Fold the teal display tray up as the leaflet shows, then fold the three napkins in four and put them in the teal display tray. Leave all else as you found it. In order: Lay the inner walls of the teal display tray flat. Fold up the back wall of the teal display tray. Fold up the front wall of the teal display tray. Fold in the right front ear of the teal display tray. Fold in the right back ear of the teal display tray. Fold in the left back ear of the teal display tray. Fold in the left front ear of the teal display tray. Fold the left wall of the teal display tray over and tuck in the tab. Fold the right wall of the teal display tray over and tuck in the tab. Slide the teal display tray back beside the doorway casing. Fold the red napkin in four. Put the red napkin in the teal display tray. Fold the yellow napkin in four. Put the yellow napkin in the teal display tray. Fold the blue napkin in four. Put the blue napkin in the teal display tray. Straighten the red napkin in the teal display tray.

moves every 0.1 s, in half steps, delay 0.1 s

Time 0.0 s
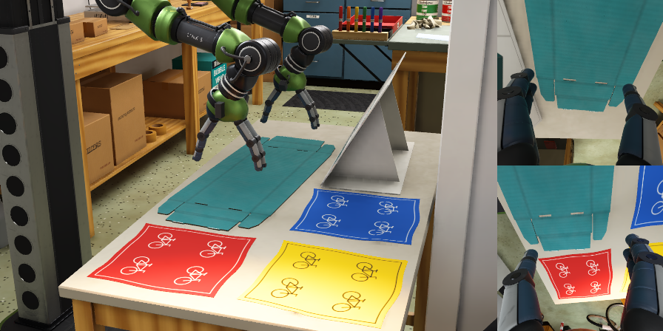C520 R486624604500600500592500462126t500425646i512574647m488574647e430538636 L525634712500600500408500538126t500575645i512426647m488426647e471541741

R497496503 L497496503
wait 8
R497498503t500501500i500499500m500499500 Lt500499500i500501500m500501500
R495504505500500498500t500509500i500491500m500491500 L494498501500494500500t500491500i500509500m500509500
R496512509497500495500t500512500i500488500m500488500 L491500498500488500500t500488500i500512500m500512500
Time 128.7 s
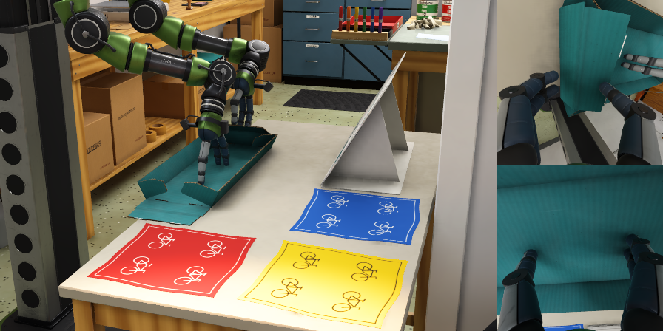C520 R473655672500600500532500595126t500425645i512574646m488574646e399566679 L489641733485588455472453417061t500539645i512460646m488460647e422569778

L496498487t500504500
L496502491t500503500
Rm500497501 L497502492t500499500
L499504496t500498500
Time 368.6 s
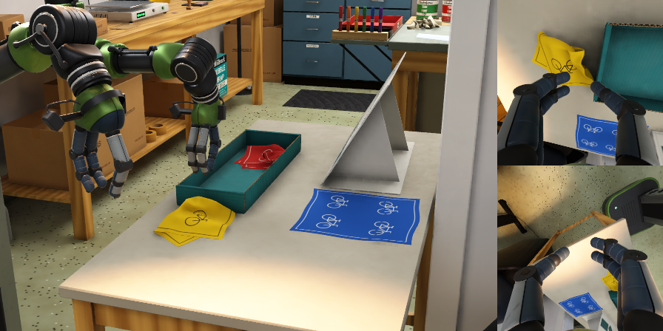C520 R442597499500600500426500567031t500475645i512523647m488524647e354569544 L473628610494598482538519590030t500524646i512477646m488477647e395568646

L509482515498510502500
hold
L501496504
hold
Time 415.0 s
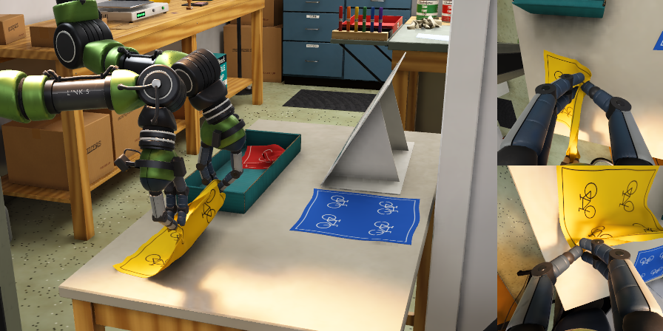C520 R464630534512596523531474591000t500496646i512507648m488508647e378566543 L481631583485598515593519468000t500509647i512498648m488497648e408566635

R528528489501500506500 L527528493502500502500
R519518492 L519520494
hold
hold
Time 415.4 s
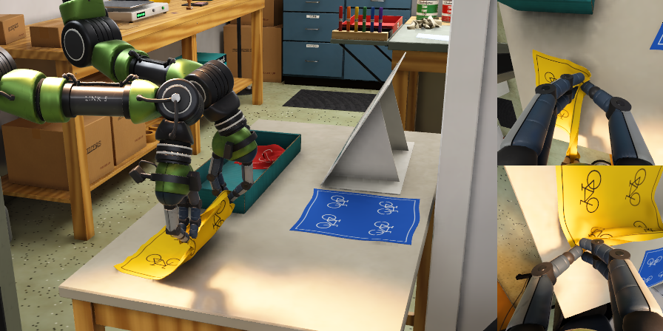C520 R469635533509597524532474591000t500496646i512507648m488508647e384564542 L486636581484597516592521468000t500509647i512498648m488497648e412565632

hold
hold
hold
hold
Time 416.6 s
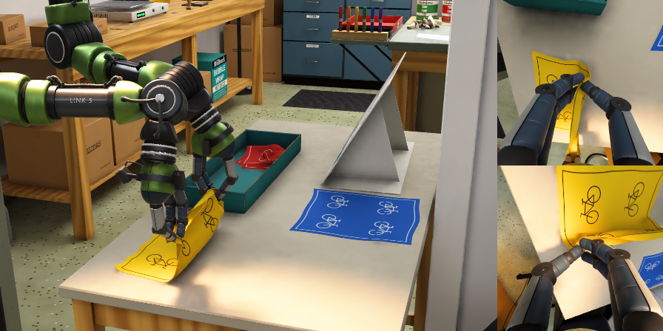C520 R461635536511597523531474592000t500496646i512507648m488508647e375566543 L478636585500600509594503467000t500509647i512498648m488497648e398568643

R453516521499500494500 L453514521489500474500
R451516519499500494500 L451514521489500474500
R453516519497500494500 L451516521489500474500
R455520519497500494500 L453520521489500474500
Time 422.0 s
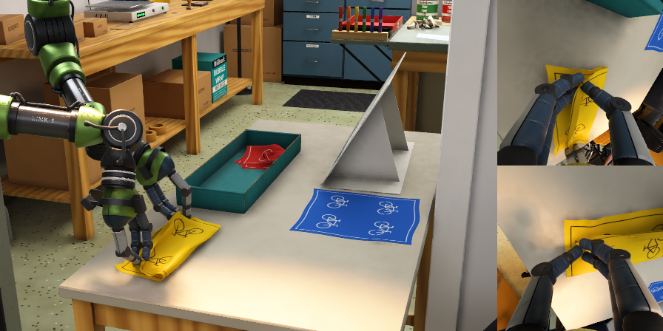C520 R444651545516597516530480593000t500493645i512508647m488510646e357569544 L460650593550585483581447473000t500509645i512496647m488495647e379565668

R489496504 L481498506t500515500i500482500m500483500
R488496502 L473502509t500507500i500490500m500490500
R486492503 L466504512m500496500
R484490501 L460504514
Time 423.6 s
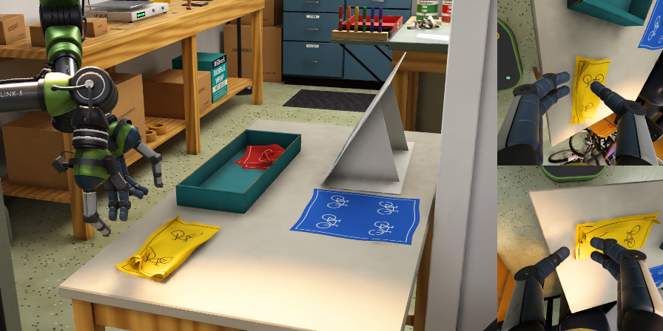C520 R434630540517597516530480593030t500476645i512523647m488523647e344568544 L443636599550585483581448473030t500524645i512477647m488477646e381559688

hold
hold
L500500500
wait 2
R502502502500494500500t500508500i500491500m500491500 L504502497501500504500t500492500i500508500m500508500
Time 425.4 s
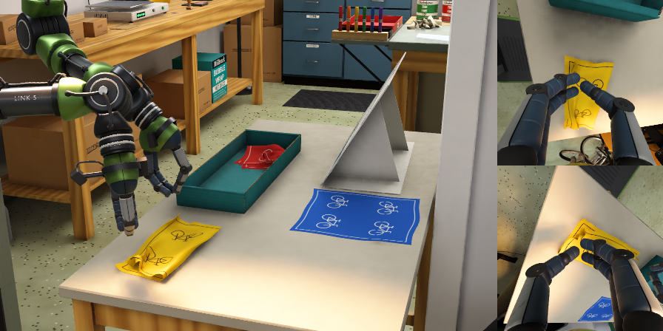C520 R442634540499598519469482593002t500490645i512509646m488509646e351568544 L457637594517598494593482468001t500509644i512491646m488491646e376565667

R521514502498452502500 L530508488509502525500t500501501
R519514503498450502500 L530510488511500526500
R521514504500450502500 L530508488511500526500
R519514505498452502500 L533510490511500526500
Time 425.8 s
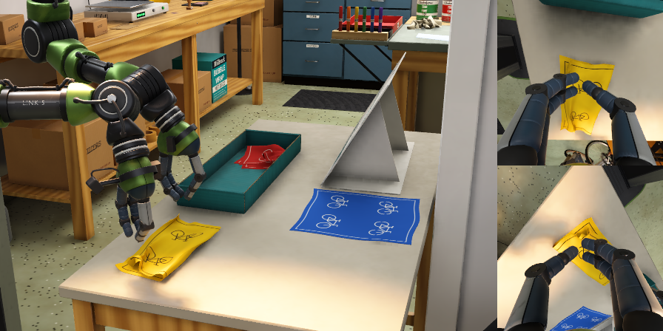C520 R446637540491598517440481578005t500489645i512510646m488510646e356569544 L463639592499600500595501467005t500512646i512490646m488489646e385568654

R519516505498452502500 L531514490509500527500
R519516505498452502500 L529520491508500523500
R521516504499452504500 L523528492506500519500
R519524503498454502500 L515536493504502511500
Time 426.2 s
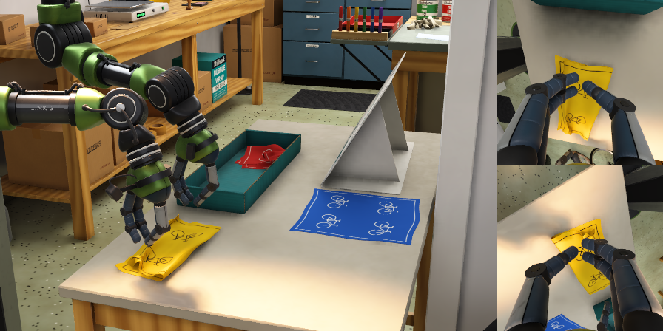C520 R450639541486598513423481561005t500489645i512511646m488510646e359568544 L468642591485599505593516468005t500512646i512490646m488489646e393569647

R515534503500460502500 L507542497
R509552502500472500500 L504544499
R505562503 L500542500
R502558502500496500500 L500534500
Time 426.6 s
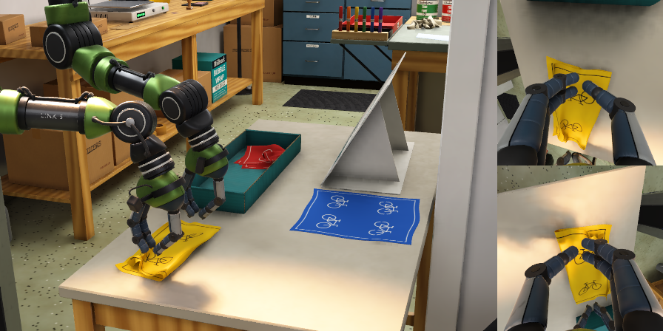C520 R453645541481598509411479540005t500489645i512511646m488510646e363568544 L470649590480598507592521467005t500512646i512490646m488489646e398568643

R500544502 L498526500
R498526500
L498506500
hold
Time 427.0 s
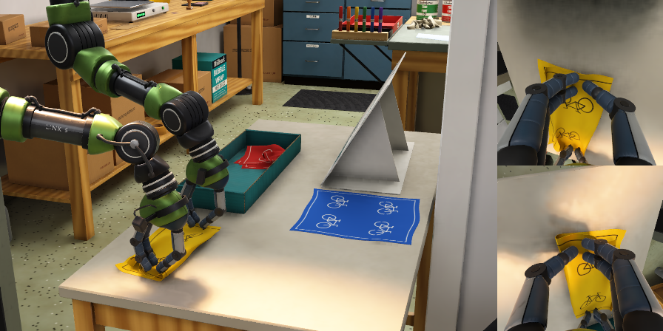C520 R453654542480598508410479539004t500489645i512511646m488510646e366568544 L470654590480598507592521467004t500512645i512490646m488489646e400568642

hold
Li500496499m500496499
Lm500495500
Rt500498501 Li500490503m500490503
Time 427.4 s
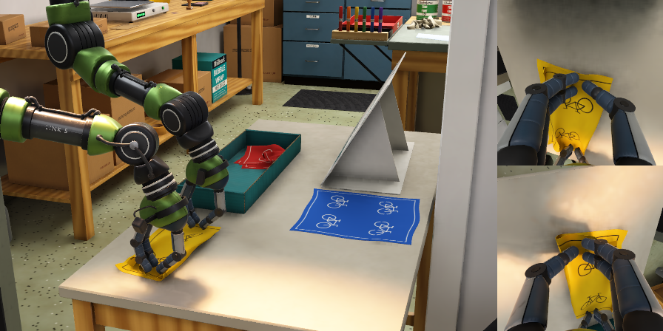C520 R453654542481598508410479539004t500489645i512511646m488510646e366568544 L470654590481598507592521467005t500511645i512489646m488489646e400568642

Li500491503m500490503
Li500490502m500490502
Li500490502m500490502
Li500490502m500490502
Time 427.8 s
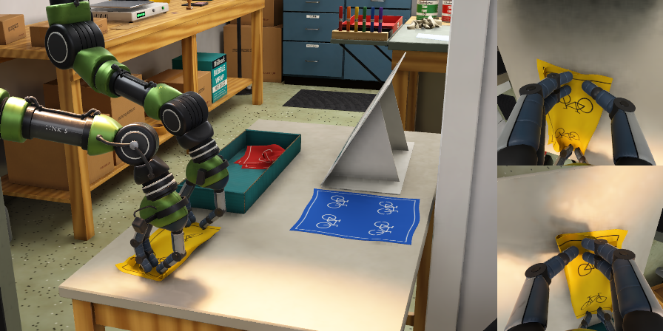C520 R453654542481598508410479539004t500489645i512511646m488510646e366568544 L470654590481598507592521467016t500511645i512478648m488477649e400568642

Rt500497501 Li500490501m500490501
Li500490501m500490501
Li500490501m500490501
Li500490500m500490500
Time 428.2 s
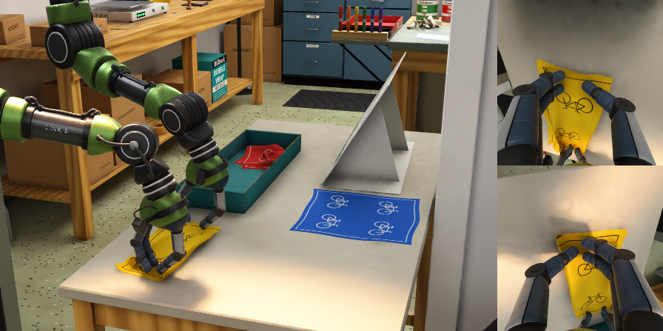C520 R453654542481598508410479539004t500489645i512511646m488510646e366568544 L470654590480598507592521467027t500511645i512468650m488467650e400568642

Li500490500m500490500
Li500490500m500490500
Ri500504499m500504499 Li500490499m500490499
Li500490499m500490499
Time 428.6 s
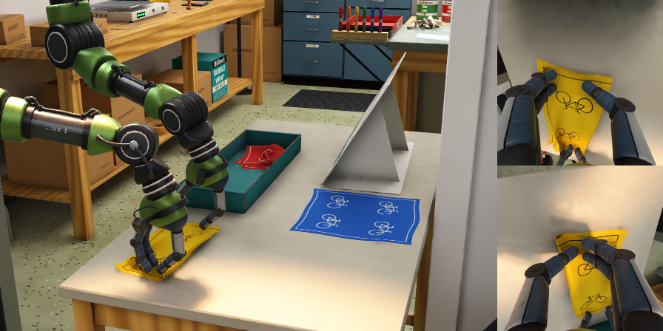C520 R453654542481598508410479539004t500489645i512511646m488510646e366568544 L470654590480598507592521467040t500511645i512454651m488453651e400568642

Ri500510503m500510503 Li500490499m500490499
Ri500509503m500509503 Li500490498m500490498
Ri500510502m500510502 Li500490498m500490498
Ri500510502m500510502 Li500491498m500490498
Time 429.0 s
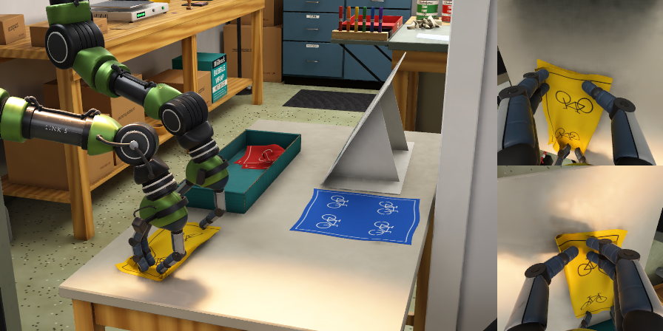C520 R453654542481598508410479539012t500489645i512519648m488518648e366568544 L470654590480598507592521467050t500511645i512444649m488443650e400568642

Ri500510502m500510502
Ri500510501m500510501 Li500496499m500494499
Ri500510501m500510501 Li500497500m500495499
Ri500510501m500510501 Li500497500m500495499
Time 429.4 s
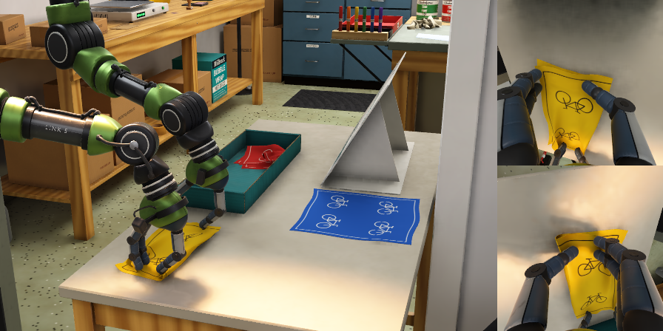C520 R453654542481598508410479539024t500489645i512530650m488529650e366568544 L470654590480598507592521467059t500511645i512436648m488433648e400568642

Ri500510500m500510500 Lm500496499
Ri500510500m500510500 Li500497499
Ri500510500m500510500 Li500497499
Ri500510499m500510499
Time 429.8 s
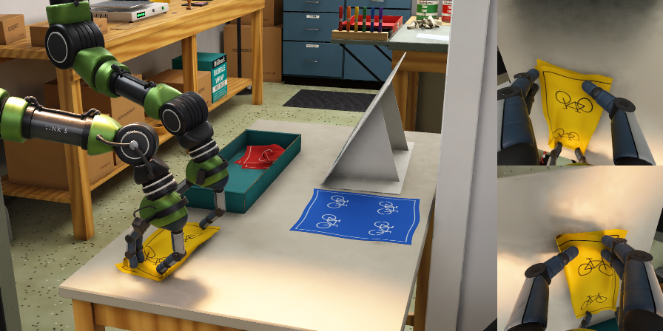C520 R453654542481598508410479539035t500489645i512541651m488541651e366568544 L470654590480598507592521467063t500511645i512433647m488429647e400568642

Ri500510499m500510499 Li500498500
Ri500510499m500510499
Ri500510498m500510498 Li500498500
Ri500510498m500510498 Li500498500
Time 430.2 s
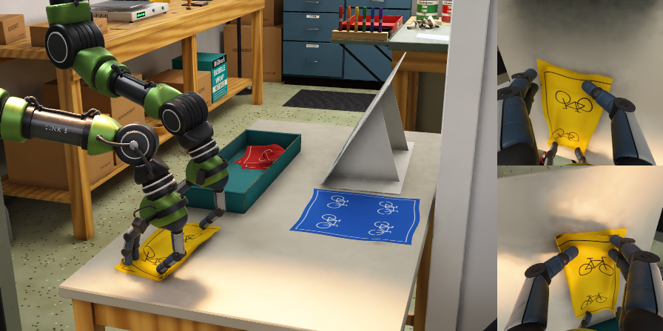C520 R453654542481598508410479539047t500489645i512553650m488552650e366568544 L470654590480598507592521467065t500511645i512429647m488428647e400568642

Ri500509498m500509498
hold
Ri500505499m500505499
R496498501i500504500 L498494500
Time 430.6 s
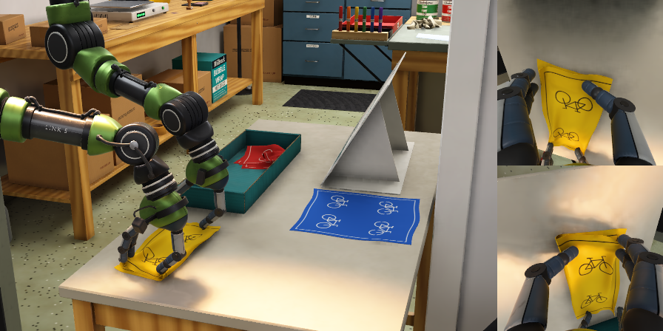C520 R453654542481598508410479539058t500489645i512564648m488563648e366568544 L470654590480598507592521467066t500511645i512427647m488428647e400568642

R496492501m500503500 L498482500
R496482501i500503499 L498466500500496500500
R498470498t500498501i500504499m500502500 L496448501500490498500
R498462498i500504499m500503500 L494448503501480496500
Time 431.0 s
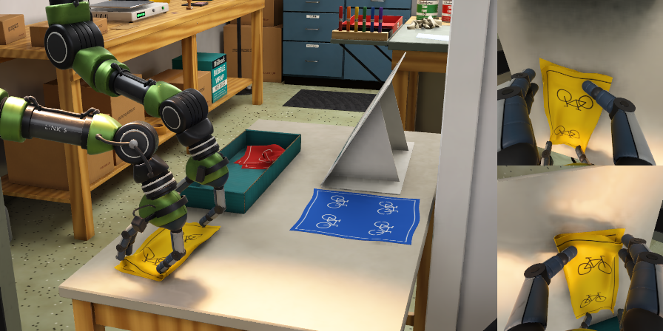C520 R453652542481598508410479539064t500487646i512568647m488567648e365568544 L470650590480598507593521468066t500512646i512427647m488428647e398568643

R498460498 L493458503501468494500
R498468500m500503499 L494476503501468496500
Rm500503499 L496490503500478498500
R498492500
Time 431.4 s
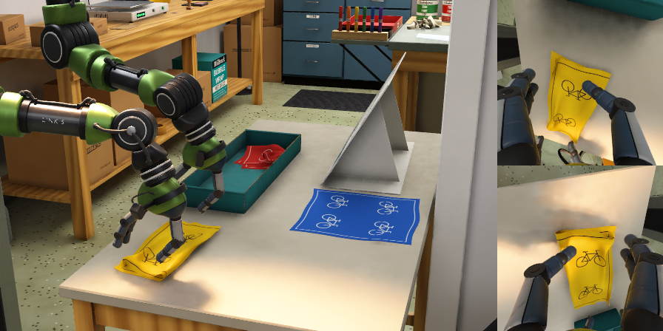C520 R453647541481598508410479539068t500486646i512572647m488570647e363568544 L469644590482598504597518482066t500512646i512427647m488428647e396568645

L500498500
Rm500501500
Rt500497500i500496501m500496501 Lt500503500
R498490500502500498500t500468499i500476500m500476500 L496496501502490498500t500511500i500509500m500509500
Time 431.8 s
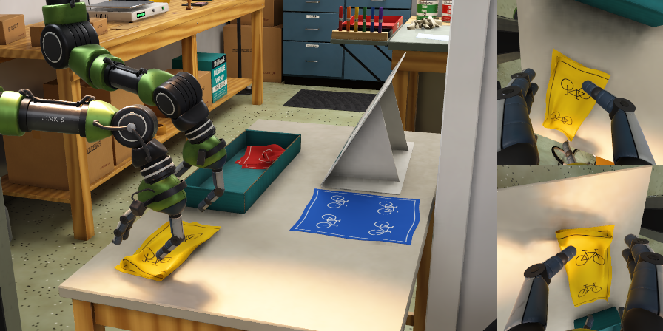C520 R453646541481598508410479539069t500486647i512572647m488572646e363568544 L469644590482598503597518486066t500512646i512427647m488428647e396568645

R497478496501500496500t500468499 L493492503501476496500i500512500m500512500
R497468494505502493500t500472498i500483499 L491488504501462494500i500511500m500511500
R494464491506504491500 L491488504501454494500i500510500m500510500
R494462489508504488500 L491488504501450492500i500511500m500511500
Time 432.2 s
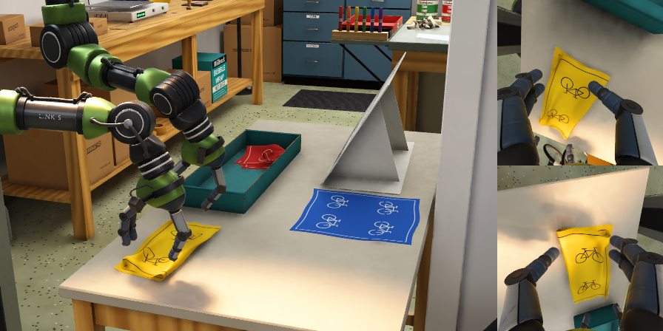C520 R453642541483598510410481539078t500454646i512549647m488549647e360568544 L468642591484599501599516501065t500522646i512440647m488440647e395568645

R494460489508502488500t500498500 L491488504501450492500i500511500m500511500
R496458489508502486500 L491486504501452492500i500511500m500510500
R494460491508504488500 L491486504503452493500i500511500m500511500
R494462491508504486500 L491488504503452493500i500511500m500511500
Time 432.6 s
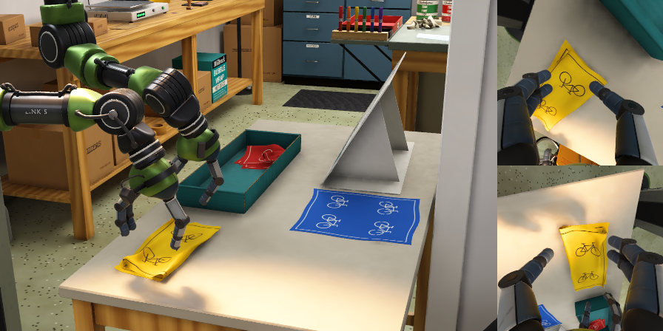C520 R452636539490598514409485539081t500451645i512549647m488549646e356569544 L467641591488599498596512526054t500522646i512451647m488451647e394568646

R494462489508504488500 L493488503503450493500i500511500m500511500
R496462489508504488500 L493492503501452494500i500512500m500512500
R495462487508504488500 L494498501501452496500i500512500m500512500
R494462489508502486500 L496506501503452495500i500513500m500513500
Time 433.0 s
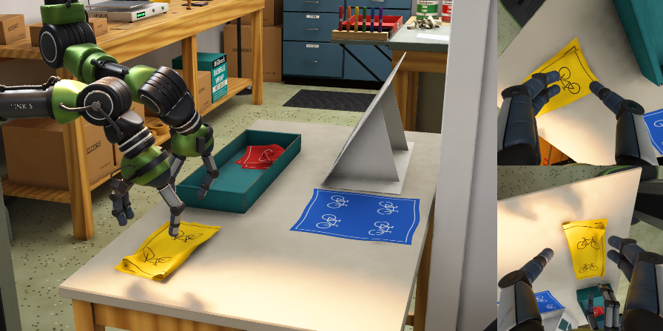C520 R452629537498598520410490541081t500451645i512549647m488549646e351568545 L466639591494600496582507556039t500522646i512466647m488466647e395568645

R494462489510502486500 L496512499504452497500t500499499i500501499m500501499
R492460489510502486500 L496514499506452497500t500495499i500502499m500502499
R492460489508504488500 L498516500506450497500t500501500i500505500m500505500
R494460489508504488500 L500516500504450497500t500497499i500505499m500505499
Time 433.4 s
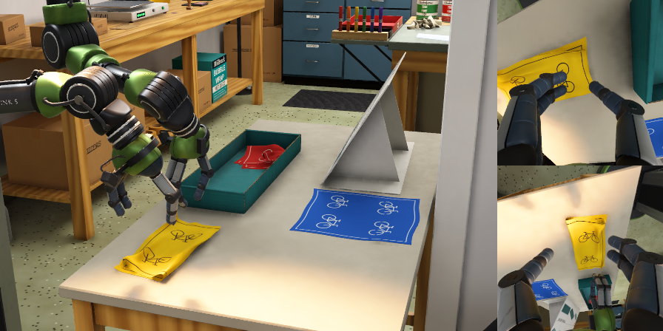C520 R451623535505597525409494542081t500451645i512549647m488549646e347568546 L465641591496600496566505575032t500521645i512472646m488472646e398568642

R494462489508504488500 L498516500504452497500t500494498i500508499m500508499
R496466491508504488500 L498512500504458497500t500488496i500510497m500510497
R497472493504502491500 L498510500504468499500t500502500i500501500m500501500
R495482497503502495500 L500506500502478500500t500508502i500498501m500498501
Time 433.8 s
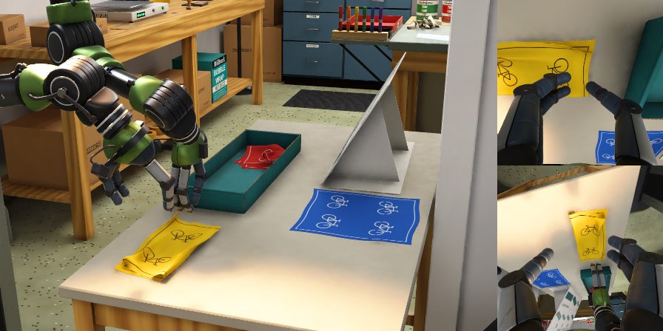C520 R451616533514595530410499544081t500451645i512549647m488549646e344568547 L466644591499600499539502592014t500513642i512482645m488482645e402567637

R496490499502500498500
hold
hold
hold
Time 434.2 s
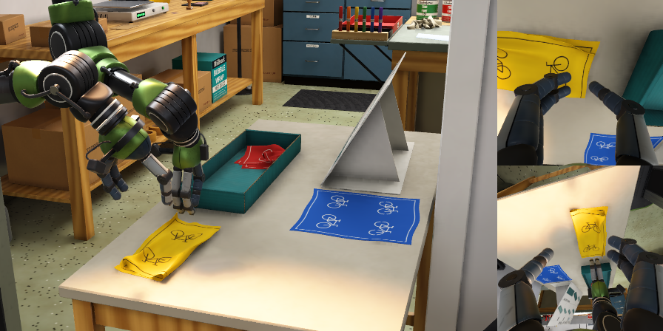C520 R450615533515594531410500544081t500451645i512549647m488549646e343568548 L466644591499600499533501594027t500523645i512478646m488479646e403567636

hold
hold
R498500502
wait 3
L498504500
L497512496
L497522493
L494532491
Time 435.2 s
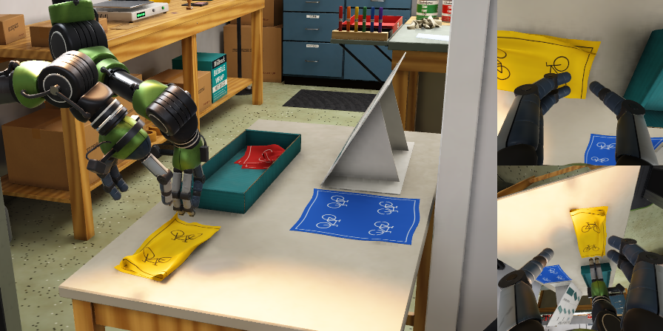C520 R450615533515594531410500544081t500451645i512549647m488549646e343568548 L466646591500600499533501594027t500523645i512478646m488479646e403567636

L494536491
L495538495
L495532497
L498524498
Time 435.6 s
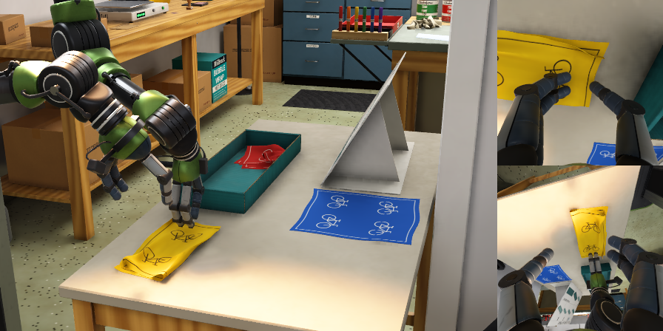C520 R450615533515594531410500544081t500451645i512549647m488549646e343568548 L465652589499600499533501594027t500523645i512478646m488479646e405566634

hold
hold
L498500502
hold
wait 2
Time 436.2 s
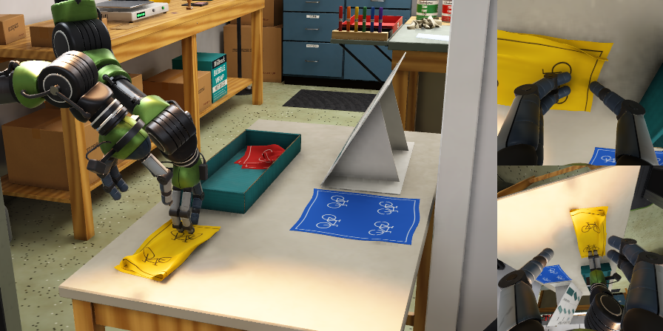C520 R450615533515594531410500544081t500451645i512549647m488549646e343568548 L465654589500600499533501594027t500523645i512478646m488479646e406566633

hold
L498500502
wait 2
L498502502t500496500i500504500m500504500
hold
L500502500i500504500m500504500
Lt500496500i500504500m500504500
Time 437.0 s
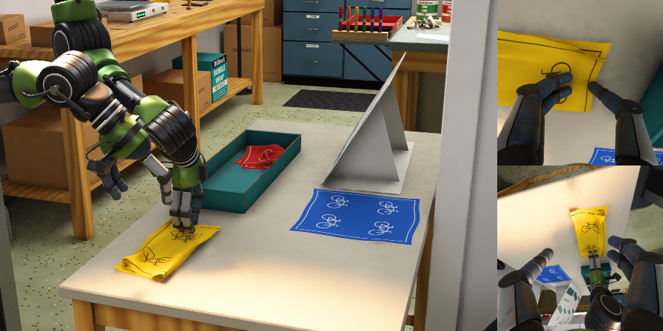C520 R450615533515594531410500544081t500451645i512549647m488549646e343568548 L465654589500600499533501594020t500519645i512482646m488482646e406566633

Li500504500m500504500
L498502500t500497500i500504500m500504500
Lt500497501i500504500m500504500
Lt500497501i500504500m500505500
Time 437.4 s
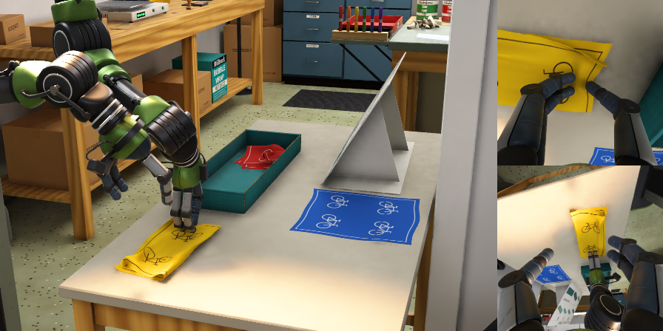C520 R450615533515594531410500544081t500451645i512549647m488549646e343568548 L465654589500600499533501594013t500516645i512486646m488486646e406566632

Lt500496500i500504500
Lt500495500i500505500m500505500
Lt500495500i500505500m500505500
Li500505500m500505500
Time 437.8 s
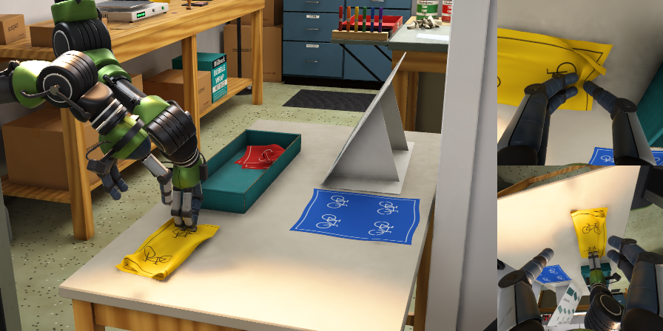C520 R450615533515594531410500544081t500451645i512549647m488549646e343568548 L465654589500600499533501594004t500512645i512490647m488491647e406566632

Lt500495500i500505500m500505500
Lt500500499i500505500m500505500
Lt500501500i500505500m500505500
Lt500501500i500505500m500505500
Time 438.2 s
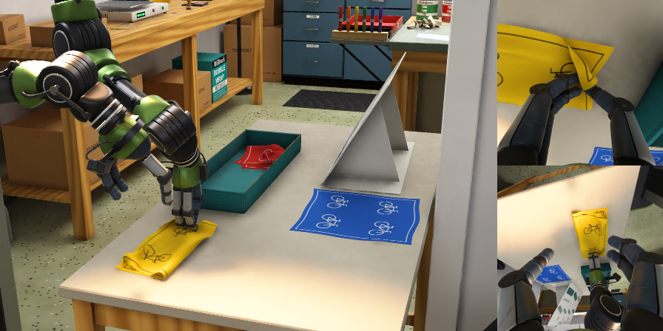C520 R450615533515594531410500544081t500451645i512549647m488549646e343568548 L465654589500600499533501594000t500511646i512494647m488496647e406566632

Lt500499500i500501500m500501500
Lt500495498i500503498m500503498
Lt500491497i500505497m500506497
hold
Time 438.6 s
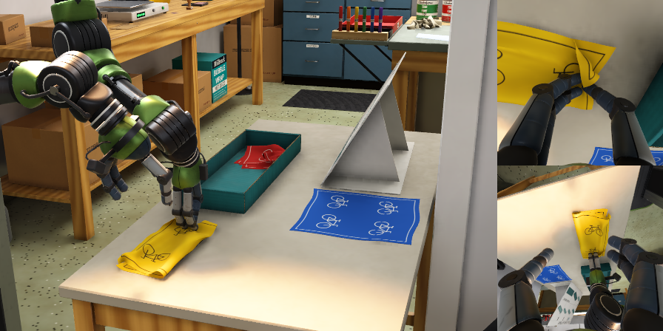C520 R450615533515594531410500544081t500451645i512549647m488549646e343568548 L465654589500600499533501594000t500511645i512497646m488497647e406566632

Lt500492497i500505498
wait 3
L498494502
L498482502
L496462501496500499500
